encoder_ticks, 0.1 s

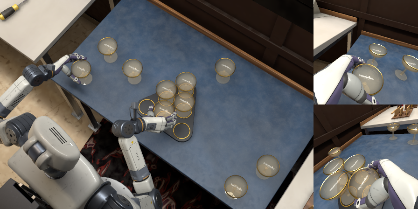R joints 19 4 -50 120 -39 -104 121, 513 -43 868, 72 30 -62, 35 -94 -4, 80, tips 15 1 124, 21 98 125, 4 93 125, -13 91 122, -28 92 108. L joints -34 42 32 128 58 -47 55, 433 369 854, 41 -62 -67, -84 -55 0, 96, tips 15 13 123, 21 -106 124, 4 -106 126, -13 -106 122, -28 -104 102. Torso joints 618. Base. Camera 39 -521 2560, 26 28 -92, 65 -76 -5
2268,2097,1480,3415,1603,860,3420,80,15,1,124,21,98,125,4,93,125,-13,91,122,-28,92,108,1666,2528,2413,3509,2713,1514,2673,96,15,13,123,21,-106,124,4,-106,126,-13,-106,122,-28,-104,102,618,0,0,2048

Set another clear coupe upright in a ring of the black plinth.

2268,2097,1481,3414,1604,860,3421,65,16,7,125,21,93,126,3,91,125,-13,91,122,-28,92,108,1666,2529,2413,3510,2713,1513,2673,83,15,-2,125,21,-94,126,4,-97,126,-13,-97,122,-28,-98,105,618,0,0,2048
